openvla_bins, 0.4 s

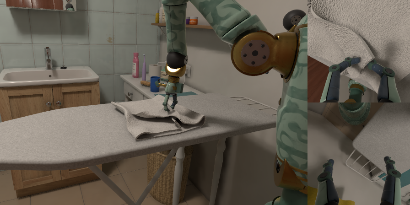R 449 -103 797, -5 95 32, -94 -15 31, 83, tips 0 -50 96, 0 49 97. L 49 28 762, -15 97 21, 60 -8 80, 3, tips 0 12 93, 0 -3 90. Camera 1195, 5 -94 -33

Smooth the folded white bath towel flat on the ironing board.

128 128 128 128 128 128 255 128 128 128 128 128 128 128 128 128 128 128 128 17 128 129 130 128 124 131
